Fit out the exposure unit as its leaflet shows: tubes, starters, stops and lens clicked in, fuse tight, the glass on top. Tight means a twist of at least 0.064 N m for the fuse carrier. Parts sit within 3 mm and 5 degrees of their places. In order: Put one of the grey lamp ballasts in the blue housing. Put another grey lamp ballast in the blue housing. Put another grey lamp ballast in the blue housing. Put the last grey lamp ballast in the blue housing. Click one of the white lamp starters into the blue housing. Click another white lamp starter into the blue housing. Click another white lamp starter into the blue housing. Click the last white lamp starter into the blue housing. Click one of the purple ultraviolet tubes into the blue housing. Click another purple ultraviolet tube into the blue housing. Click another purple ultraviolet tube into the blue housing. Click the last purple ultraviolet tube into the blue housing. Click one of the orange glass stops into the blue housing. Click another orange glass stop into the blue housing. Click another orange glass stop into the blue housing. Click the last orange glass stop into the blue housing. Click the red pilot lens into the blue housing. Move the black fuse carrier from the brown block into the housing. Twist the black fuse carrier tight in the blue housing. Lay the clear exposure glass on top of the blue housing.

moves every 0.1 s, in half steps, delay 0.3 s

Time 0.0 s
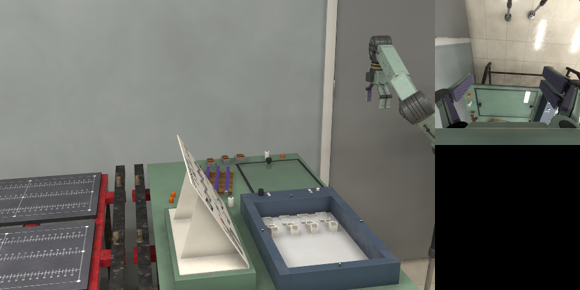C518 R657640787500600500521500402120e670623709

hold
B502499501
B508496502
B517492505
B526487508
B534483510
B541480512
B547477514
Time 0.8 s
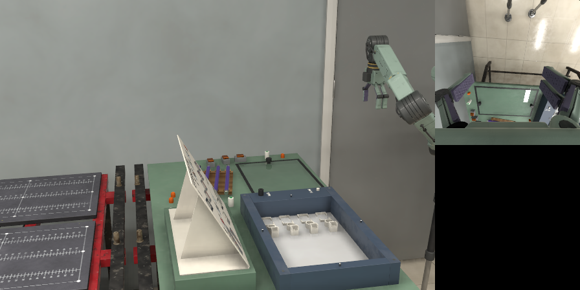C518 R651640787500600500522500403120e664623709

B553475516
B557473517
B561471518
B563469519
B563470519
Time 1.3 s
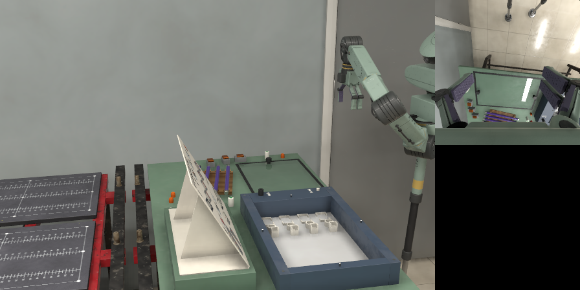C518 R625640787500600500527500404120e645623710

B564469519
B561471518
B559472517
B555474516
B550476515
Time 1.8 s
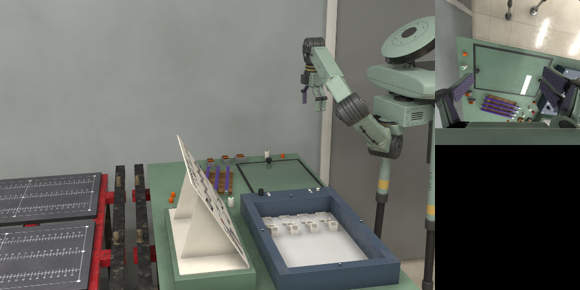C518 R588640784500600500533500406120e614623709

B543479514
B538481512
B529485509
B522489506
B513494504
